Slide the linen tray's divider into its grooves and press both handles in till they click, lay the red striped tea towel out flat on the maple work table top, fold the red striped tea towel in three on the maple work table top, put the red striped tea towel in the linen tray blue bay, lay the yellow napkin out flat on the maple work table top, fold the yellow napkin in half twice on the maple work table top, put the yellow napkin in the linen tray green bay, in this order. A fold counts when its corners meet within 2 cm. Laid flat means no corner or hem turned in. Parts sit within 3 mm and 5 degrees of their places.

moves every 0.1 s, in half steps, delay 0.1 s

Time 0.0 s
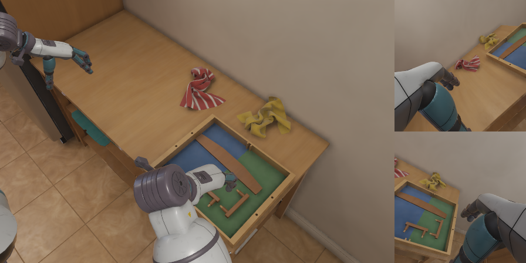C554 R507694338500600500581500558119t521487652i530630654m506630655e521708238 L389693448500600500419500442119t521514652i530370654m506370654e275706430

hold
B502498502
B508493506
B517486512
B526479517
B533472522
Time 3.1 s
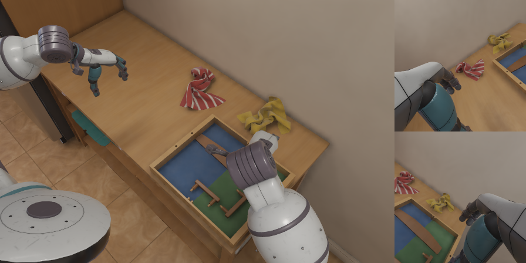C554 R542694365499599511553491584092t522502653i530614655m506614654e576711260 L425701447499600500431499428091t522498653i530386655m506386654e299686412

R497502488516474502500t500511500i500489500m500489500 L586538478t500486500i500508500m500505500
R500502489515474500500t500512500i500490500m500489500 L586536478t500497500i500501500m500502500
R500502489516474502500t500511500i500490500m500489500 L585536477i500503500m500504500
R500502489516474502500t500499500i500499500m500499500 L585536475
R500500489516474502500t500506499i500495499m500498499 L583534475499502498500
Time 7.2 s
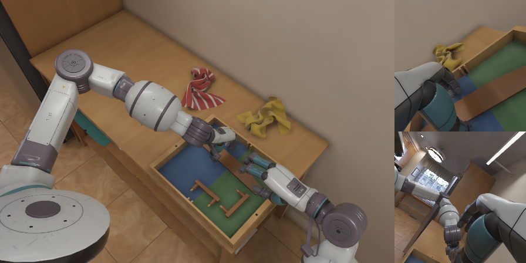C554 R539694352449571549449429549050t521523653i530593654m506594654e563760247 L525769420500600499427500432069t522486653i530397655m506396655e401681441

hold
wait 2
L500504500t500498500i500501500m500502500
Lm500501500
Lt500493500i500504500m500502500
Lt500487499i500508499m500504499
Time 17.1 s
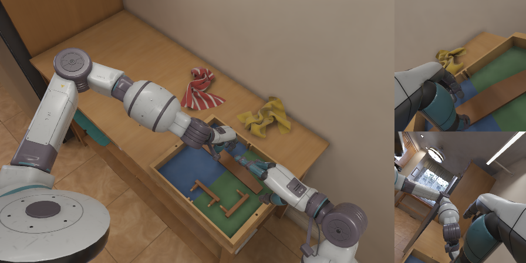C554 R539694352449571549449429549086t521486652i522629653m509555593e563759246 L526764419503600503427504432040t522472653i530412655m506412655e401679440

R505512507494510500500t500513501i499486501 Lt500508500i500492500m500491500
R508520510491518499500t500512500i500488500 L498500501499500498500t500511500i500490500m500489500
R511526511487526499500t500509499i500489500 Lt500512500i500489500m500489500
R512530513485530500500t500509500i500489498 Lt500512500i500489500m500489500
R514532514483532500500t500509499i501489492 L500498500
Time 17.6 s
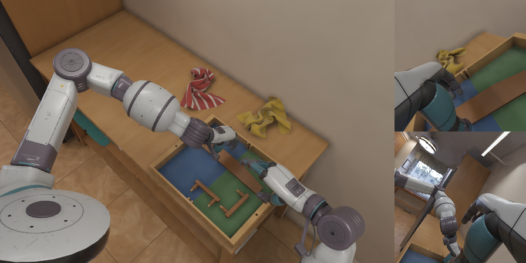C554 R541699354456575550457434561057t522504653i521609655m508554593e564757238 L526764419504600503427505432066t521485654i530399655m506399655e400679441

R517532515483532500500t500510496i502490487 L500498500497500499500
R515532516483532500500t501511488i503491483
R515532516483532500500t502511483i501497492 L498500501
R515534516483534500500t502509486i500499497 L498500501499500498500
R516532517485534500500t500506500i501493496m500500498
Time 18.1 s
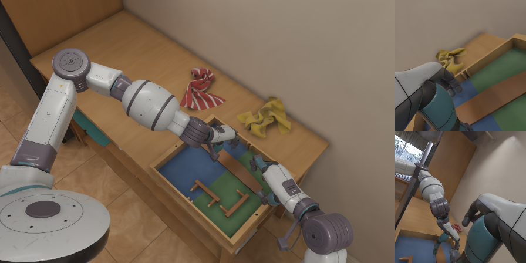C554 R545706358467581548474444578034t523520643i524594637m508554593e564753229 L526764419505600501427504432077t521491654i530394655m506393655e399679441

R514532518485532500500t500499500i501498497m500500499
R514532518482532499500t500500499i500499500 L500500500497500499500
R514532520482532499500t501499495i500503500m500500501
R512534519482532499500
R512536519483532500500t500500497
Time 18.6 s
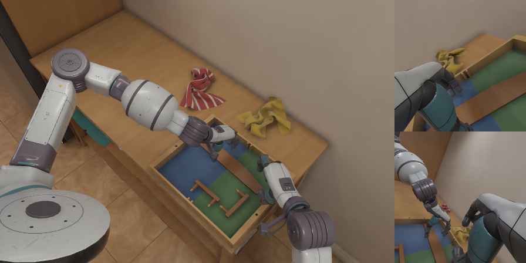C554 R550716363480589541500458591029t524524636i524592636m508554592e566745225 L526764419506600500427504432077t521491654i530394655m506393655e398680441

R514534518483534500500 L498498501497498499500
R516532517483534500500
R516532517482532499500
R516532517482532499500
R516532519482532499500 L499500503499500498500
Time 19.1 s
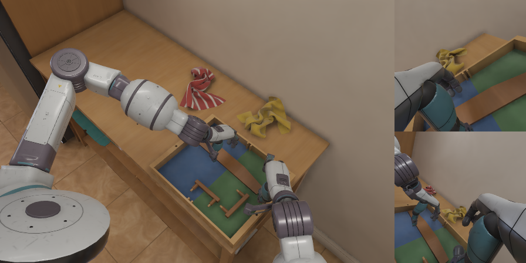C554 R554724366490594531527472592029t524524634i525592635m508554593e568743231 L526764419506600499428504431077t521491654i530394655m506393655e398680441

R516532519482532499500
R517534521482532499500 L499500503497500499500
R517532521482532499500 L500500500497500499500
R516532519482532499500
R516532517482532499500 L497500499499500498500
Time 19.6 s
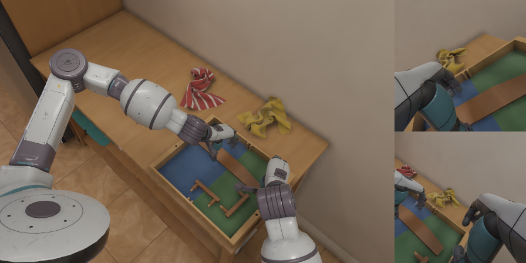C554 R558732370496598520549484586029t524524634i525592635m508554593e570743240 L525764420507600498428504431077t521491654i530394655m506393655e397680441

R514534520482532499500e508492557
R514534520482530499500 L498500501497500499500
R513536521482530499500
R508540520485526500500
R498548522487518499500 L500500500499500498500
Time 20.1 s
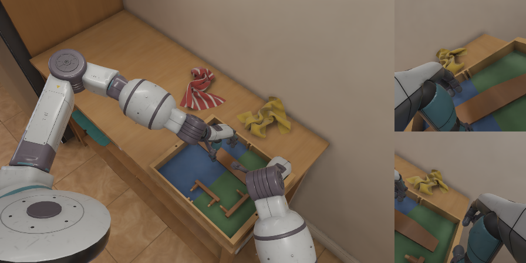C554 R562741374499600506570496571029t524524634i525592635m508554593e571742254 L525764420508600496428503431077t521491654i530394655m506393655e396681442

R492554523491510499500 L498500501
R484560526 L497500499497498499500
R482562525
R478560526 L500500500
R481552523e489522511 L501500502499500498500
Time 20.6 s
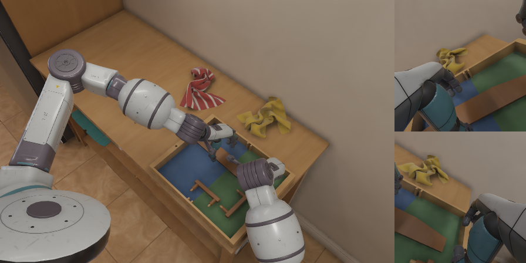C554 R560754380499600500577501564029t524524634i525592635m508555593e569748262 L525764420509599495428503430077t521491654i530394655m506393655e395681442

R484542519
R491526510
R495514504
hold
hold
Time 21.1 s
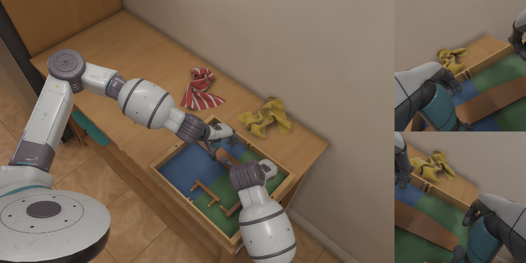C554 R557764384500600500577500564029t524524634i525592635m508555593e567752264 L525764420510599495428503430077t521491654i530394655m506393655e394681442

hold
L498506501t500498500i500502500m500503500
R500500500500502500500 L498512501t500495500i500505500m500505500
L498524501501500502500
L500530500t500496500m500503500e508520503
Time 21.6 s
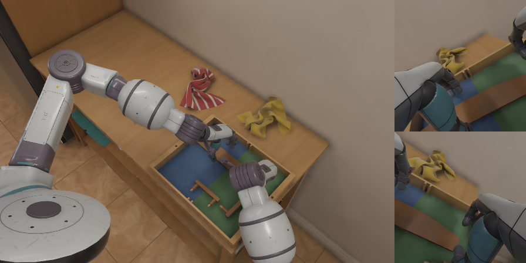C554 R557764384500600500577500564029t524524634i525592635m508555593e567752264 L525765420510599495428503430072t522488654i530397655m506396655e394682442

L499528498501500502500t500499500
L499520498t500494500i500504500m500503500
L498512501t500499500i500501500m500501500
L500504500t500497500i500503500m500502500
Lt500502500i500498500m500499500
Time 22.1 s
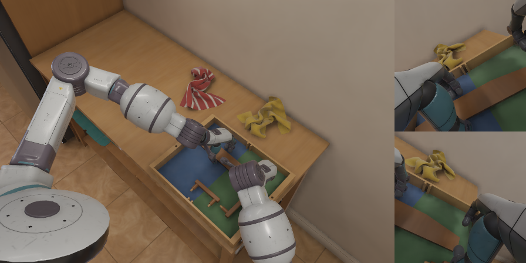C554 R557764384500600500577500564029t524524634i525592635m508555593e566751263 L525770420509600495428503430063t522484654i530400655m506399655e396685443

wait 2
Lt500497500i500505500m500505500
Lt500495500i500505500
Li500505500m500506500
Lt500496500i500505500m500505500
Lt500496500
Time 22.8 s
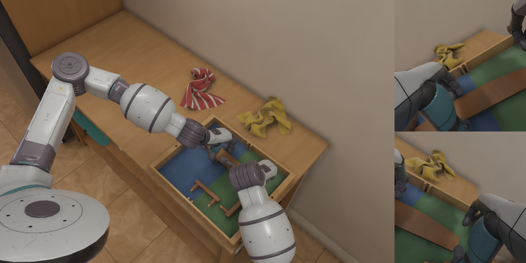C554 R557764384500600500577500564029t524524634i525592635m508555593e566751263 L525770420509600495428503430057t522481654i530404655m506404655e396685443

Lt500496500
Lt500497499m500502499
Lt500495499i500503499m500503499
Lt500496499
Lt500495500i500504500m500504500
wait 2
Lt500494499i500503499m500504499
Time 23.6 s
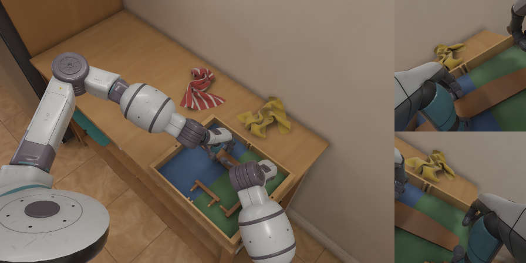C554 R557763384500600500577500564029t524524634i525592635m508555593e566751263 L525770420509600496428503430047t522477653i530410655m506408655e396685442

R501500502 Lt500496499i500501499
R504502505 L503502503t500497499
R507504508 L507502508t500498500i500499501
R513506512 L512504513t500499500m500502500
R515506516 L514502514
R517506517 L515504516
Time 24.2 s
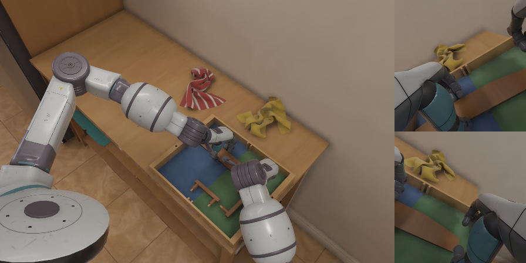C554 R559764386500600500577500564029t524524634i525592635m508555593e566752264 L526770421509600495428503430046t522477653i530411655m506410654e396685442

R517506517 L517504517t500498500
R516506517 L516504519502500499500
R513506516 L516504517
R512506513 L512504514
R510504509 L511504511
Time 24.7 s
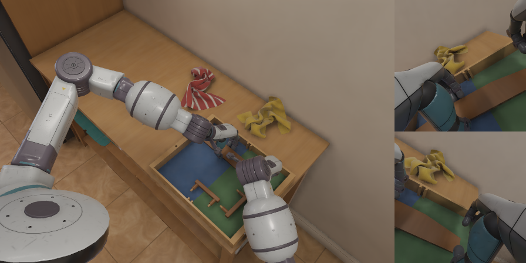C554 R563766390500600500577500564029t524524634i525592635m508555593e566752267 L530770425508600496428503430047t522478653i530411655m506410655e399685442

Lt500498500i500499500
R503502501
hold
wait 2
R500506500 Lt500499500
R499512498502498499500 Lt500499500
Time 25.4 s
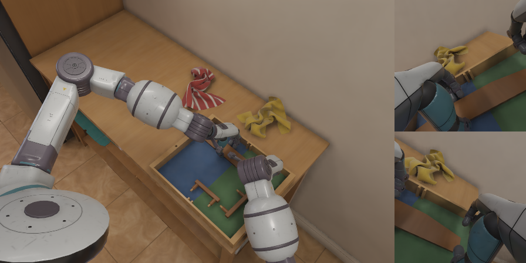C554 R563766390500600500577500564029t524524634i525592635m508555593e566752267 L531770426509600496428503430048t522478653i530410655m506411655e400685442

R500520496 L500502500t500501500i500499500m500499500
R500522494 L500500500
R500522496501500497500 L500498500t500502500i500498500m500498500
R499522498 L500498500499500498500t500502500i500498500m500498500
R499520498 L500496500t500506500i500495500m500494500
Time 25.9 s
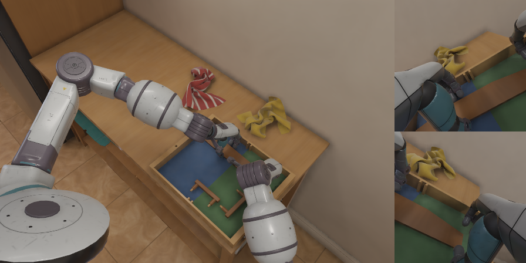C554 R564771389501600501577498564029t524524634i525592635m508555593e565754265 L531770426509600496428503430050t522480653i530408655m506409655e400685442

R498518501e499502492 L500496500t500508500i500490500m500490500
R500516500 L500494500t500510500i500488500m500488500
R500516500 L498496501t500509500i500489500m500489500
R500514500 L498498501498500501500t500505500
R499510503 Lm500496500
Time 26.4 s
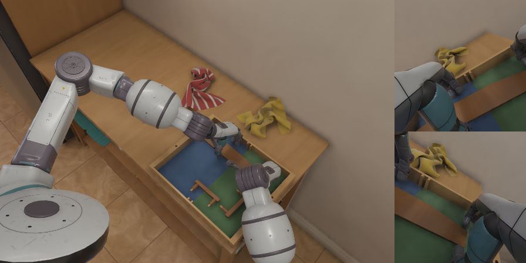C554 R563775389501600501577498564029t524524634i525592635m508555593e564755263 L531769426509599495428504430075t521491653i530395655m506396655e399684442

R500506500 Lm500497500
R500504500 Lm500496500
Lt500499500
Lm499496500
Ri499500500 Lm499495500
hold
Rt501501499i500498500
Rt500505500i500495501 Lm500495500
hold
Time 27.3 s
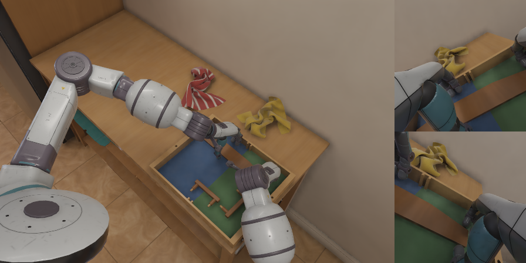C554 R563776389501600501577498564029t524524633i524592635m508555593e564756263 L530769426509599495428503430077t521491653i530393655m506394655e399684442

Rt500504500i501495500 Lm500494500
Rt500503500i501495500
Rt500503500i500498500
Rt500499500i500499500
Rt500501499i500497499m500500497
R500500500t501502499m500499496 Lm499494500
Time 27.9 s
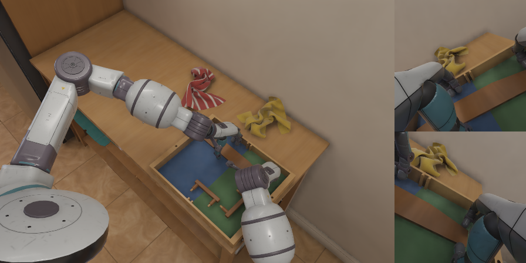C554 R563776389501600501577498564022t524528634i525587635m508555593e564756263 L530769426509599495428503430077t521491653i530393655m506394655e399684442

R500496500t501504499i501495499
R500490500m500500496
R500486500t500504499i501495499m500500496
R500484500m500500496
R500482500t500504499m500500496
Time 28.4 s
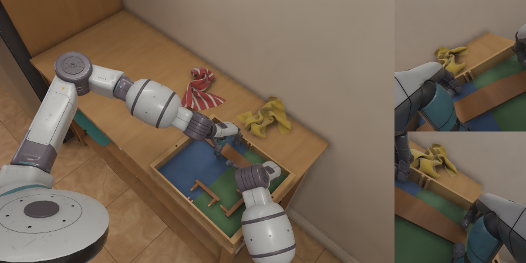C554 R563774389501600501577498564019t525530633i526584635m509554586e564755263 L530769426509599495428503430078t521491653i530393655m505392655e399684442

R502480499m500500496
R501480502
R501480502i501495499m500500497
R498482501
R500484500m500501498
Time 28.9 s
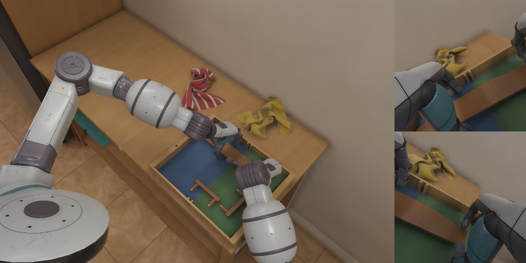C554 R563769389501600501577498564019t525530634i526585636m509554581e565754264 L530769426509599495428503430078t521491653i530393655m505392655e399684442

R500488500 Lm500495499
R501492502i500495498m500502498 Lm500496499
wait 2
Lm500496500
hold
Lt500498500m500499501
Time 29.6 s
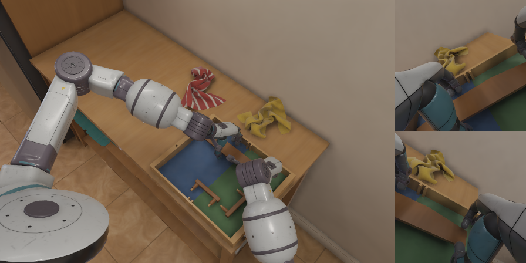C554 R563767389501600501576498564020t524530634i525584636m509556578e565753265 L530769426509599495428503430078t521491653i530393655m506392654e399684442

Lt500495500i500503500m500504501
L501502502
L502506499t500496500i500504500m500505500
L501506497t500501500i500499500m500500499
L501506497t500497500i500502500m500501500e501510502
Re503496497 L501504497t500499500i500501500m500501500
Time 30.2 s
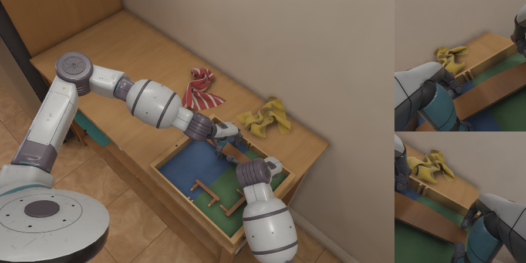C554 R563767389501600501576498564020t524530634i525584636m509556578e565753265 L531769426509599495428503430070t521487653i530396655m506396654e399684442

Lt500499500i499500500m500501500
L502498499500502500500t500496500i500502500m500502500
Lt500501500i500500499m500501500
Lt500497500i500502500m500501500
Lt500501500i500501500m500501500
Lt500497500i500504500m500503500
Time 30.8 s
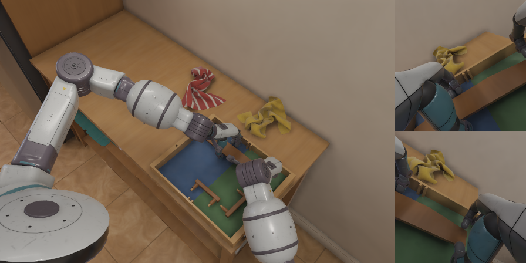C554 R563767389501600501576498564020t524530634i525584636m509556578e566752265 L531770425509599495428503431066t521484653i530398655m506398654e399685442

Lt500494500i500507500m500507500
Lt500491500i500509500m500509500
Lt500490500i500510500m500511500
Lt500496500i500503500m500501500
Lt501488498i500507499m500502499
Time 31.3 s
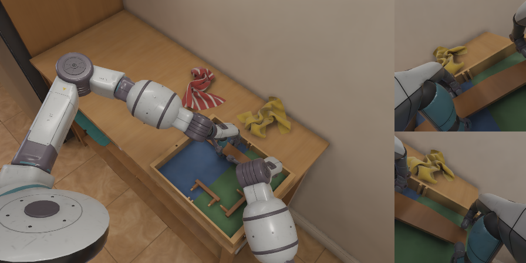C554 R563767389501600501576498564020t525530634i525584636m509556578e566752265 L531770425509599495428503431052t522478653i530406655m506405655e399685442

Lt501478496i500512498m500504498
Lt501478495i500513497m500506498
Lt502476495i500517497m500510498
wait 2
Rt500502499i501498499 Li499517497
Rt501500500i500499500
Rt500499500i500501500
hold
Rt500498500i500502500
Rt500497500i500504500m500499504
Rt499494500i499507499m500498508
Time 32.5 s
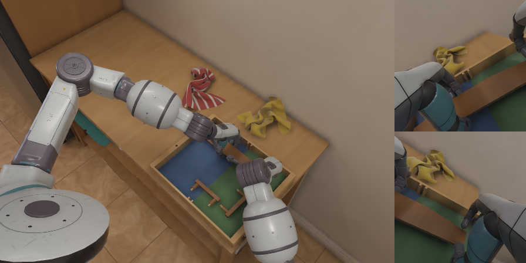C554 R563767389501600501577498564022t525529634i525586636m509556578e566752265 L531770425509599495428503431050t522477653i530407655m506406654e399685442

Rt499494502i499507501m500498509
Rt499496501m500499509
Rm500500507
hold
hold
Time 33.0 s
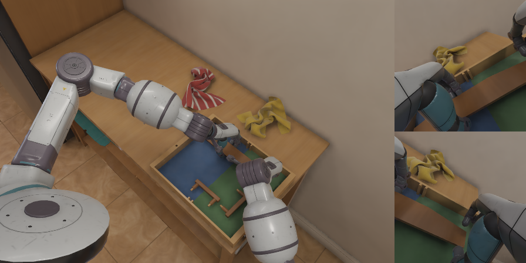C554 R563767389501600501577498564031t524522635i524593637m509554590e566752265 L531770425509599495428503431050t522477653i530407655m506406654e399685442

R503494497m500500501
R507484495
R510472492
R510464487
R513460484
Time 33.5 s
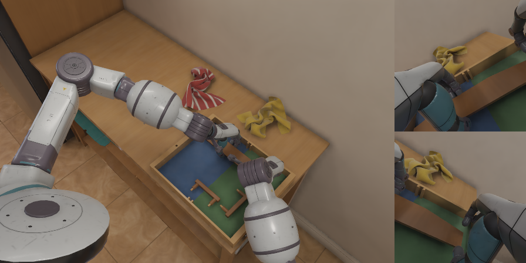C554 R564764388501600501577498564031t524522635i524593637m509554593e566751265 L531770425509599495428503431050t522477653i530407655m506406654e399685442

R514454481
R515444473
R516434464e515464479
R516430459
R515430457
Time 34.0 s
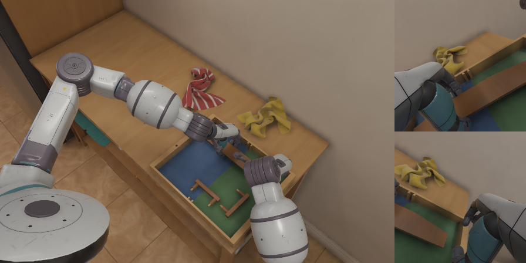C554 R568750381501600501576498564031t524522635i524593637m508554593e570743260 L531770426509599495428503431050t522477653i530407655m506406654e399685442

R512444465
R509460475
R506478487
hold
hold
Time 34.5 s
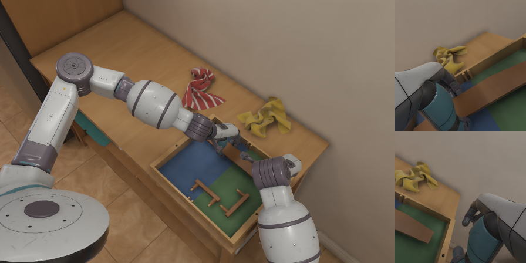C554 R570739375501600501577498564031t524522635i524593637m508554593e571739257 L531770425509599495428503431050t522477653i530407655m506406654e399685442

hold
R499496496502494499500 L500496500t501476495
R497492493506488498500 L500492500
R497486486509480494500 L499486498
R496482484509474494500 L500484496
